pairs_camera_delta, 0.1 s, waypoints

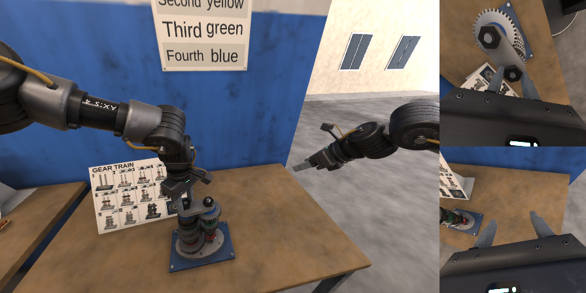R 313 68 550, -37 40 84, 82 -29 50, 70. L -113 185 481, 0 86 50, -54 42 -73, 36. Base. Head -11 30. Camera 1448, 0 -87 -50

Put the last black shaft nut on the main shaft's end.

R: position x=+0 y=+0 z=+1 rotation rx=-0.1 ry=+0.3 rz=+0.1 | L: position x=+0 y=+2 z=+0 rotation rx=-0.1 ry=-35.4 rz=-20.4 grip=+10 | base forward=+1 left=+0 turn_left=+0.0 | head pan=-0.1 tilt=+0.2
